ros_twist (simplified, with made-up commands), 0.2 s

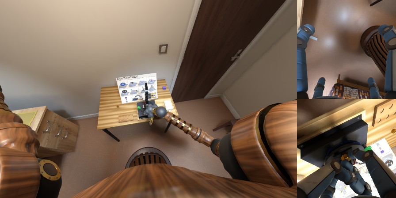R 547 -61 104, 50 28 -82, 72 39 58, 0, tips 0 34 117, 19 0 181, 0 -5 152, -20 2 182. L 0 673 421, 0 -1 -100, 95 -32 1, 195, tips 0 110 179, 110 0 179, 0 -110 179, -110 0 179. Base. Camera 103 -8 987, 54 -7 -84, -13 -99 0

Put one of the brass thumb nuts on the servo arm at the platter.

right_twist: {linear: {x: -0.002, y: 0.010, z: 0.004}, angular: {x: -0.01, y: 0.02, z: -1.45}}
right_gripper: {position: 0.000}
right_thumb: {thumb_x: 0.000, thumb_y: 0.000, thumb_z: 0.000}
right_index: {index_x: 0.000, index_y: 0.000, index_z: 0.000}
right_middle: {middle_x: 0.000, middle_y: 0.000, middle_z: 0.000}
right_ring: {ring_x: 0.000, ring_y: 0.000, ring_z: 0.000}
left_twist: {linear: {x: 0.000, y: 0.002, z: -0.001}, angular: {x: 0.00, y: 0.00, z: 0.00}}
left_gripper: {position: 0.195}
left_thumb: {thumb_x: 0.000, thumb_y: 0.000, thumb_z: 0.000}
left_index: {index_x: 0.000, index_y: 0.000, index_z: 0.000}
left_middle: {middle_x: 0.000, middle_y: 0.000, middle_z: 0.000}
left_ring: {ring_x: 0.000, ring_y: 0.000, ring_z: 0.000}
cmd_vel: {linear: {x: 0.000, y: 0.000}, angular: {z: 0.00}}
